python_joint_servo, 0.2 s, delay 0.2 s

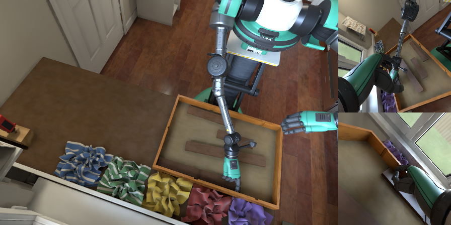R joints 57 -6 -71 28 27 -23 33, 647 60 748, 18 8 -98, 91 37 20, 0, tips 32 78 94, 29 110 121, 5 40 64, -10 38 59, -22 38 54. L joints 90 55 -75 92 118 -80 -52, 483 170 1093, 0 0 -100, -1 100 0, 71, tips 15 -4 124, 21 -90 125, 4 -89 125, -12 -89 121, -27 -90 109. Torso joints 300. Base. Camera 943 -235 1764, -47 -8 -88, -30 95 7
right.servo_j([1.001, -0.110, -1.244, 0.490, 0.468, -0.395, 0.580])
right.gripper.move(0.000)
right.move_thumb(0.032, 0.078, 0.094)
right.move_index(0.029, 0.110, 0.121)
right.move_middle(0.005, 0.040, 0.064)
right.move_ring(-0.010, 0.038, 0.059)
right.move_little(-0.022, 0.038, 0.054)
left.servo_j([1.578, 0.953, -1.302, 1.602, 2.051, -1.390, -0.912])
left.gripper.move(0.071)
left.move_thumb(0.015, -0.004, 0.124)
left.move_index(0.021, -0.090, 0.125)
left.move_middle(0.004, -0.089, 0.125)
left.move_ring(-0.012, -0.089, 0.121)
left.move_little(-0.027, -0.090, 0.109)
torso.move(0.300)
base.move(0.000, 0.000, 0.000)

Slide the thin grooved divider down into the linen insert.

right.servo_j([1.004, -0.142, -1.243, 0.421, 0.489, -0.360, 0.553])
right.move_ring(-0.010, 0.038, 0.058)
left.servo_j([1.578, 0.952, -1.302, 1.602, 2.051, -1.390, -0.913])
left.move_thumb(0.014, -0.004, 0.124)
left.move_little(-0.027, -0.091, 0.109)
